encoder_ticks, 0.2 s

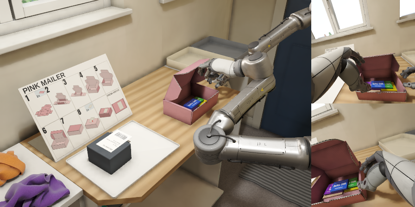R joints 121 67 -122 117 -149 32 -16, 672 -151 900, 36 69 -62, 90 -45 3, 34, tips 14 26 134, 26 76 136, 7 76 135, -11 44 71. L joints 75 38 -48 132 29 -108 104, 612 20 1020, 46 -34 -82, -88 -27 -38, 71, tips 11 -7 134, 25 -95 136, 7 -94 135, -11 -44 71. Torso joints 505. Base. Camera 169 1100 1591, 48 -71 -52, -83 -56 0
3421,2812,659,3375,357,2409,1866,34,14,26,134,26,76,136,7,76,135,-11,44,71,2897,2479,1498,3547,2374,823,3227,71,11,-7,134,25,-95,136,7,-94,135,-11,-44,71,505,0,0,2048

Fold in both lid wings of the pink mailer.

3428,2808,639,3342,407,2345,1806,34,14,25,134,26,76,136,7,76,136,-11,44,70,2964,2485,1472,3487,2467,853,3174,71,11,-8,134,25,-95,136,7,-94,135,-11,-44,71,508,0,0,2048
